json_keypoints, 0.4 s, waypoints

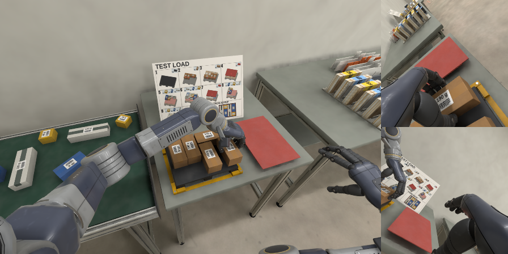R 431 -359 171, 64 30 -71, 64 30 71, 96, tips 15 -12 123, 21 106 124, 4 106 125, -13 107 122, -28 104 102. L 544 -90 86, 0 0 -100, -41 91 0, 50, tips 15 -13 124, 21 -78 125, 4 -78 125, -13 -78 122, -28 -74 109. Base. Camera 113 9 643, 68 9 -73, 12 -99 0
{"right": {"points": [354.2, -395.3, 255.8, 393.8, -376.6, 129.9, 468.0, -341.6, 211.9], "thumb": [15.0, -12.0, 123.1], "index": [21.1, 105.7, 124.2], "middle": [4.0, 106.2, 125.3], "ring": [-12.5, 106.7, 121.6], "little": [-28.1, 104.4, 102.2]}, "left": {"points": [544.0, -90.5, 206.0, 530.2, -58.5, 86.0, 558.8, -122.2, 86.1], "thumb": [15.1, -12.9, 124.5], "index": [21.3, -77.7, 125.2], "middle": [4.1, -77.6, 125.3], "ring": [-12.7, -77.8, 121.6], "little": [-28.0, -74.3, 109.0]}, "base": [0.0, 0.0, 0.000]}

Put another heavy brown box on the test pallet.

{"right": {"points": [354.1, -395.3, 255.9, 393.7, -376.7, 130.0, 468.0, -341.7, 211.9], "thumb": [14.9, -11.9, 123.1], "index": [21.1, 105.6, 124.2], "middle": [3.9, 106.2, 125.3], "ring": [-12.6, 106.7, 121.6]}, "left": {"points": [545.6, -89.9, 197.9, 535.0, -64.9, 77.9, 557.3, -114.7, 77.9], "thumb": [14.9, -23.5, 123.5], "index": [21.2, -73.1, 124.6], "middle": [3.8, -74.0, 124.4], "ring": [-12.5, -76.4, 121.9], "little": [-27.9, -73.7, 109.0]}}
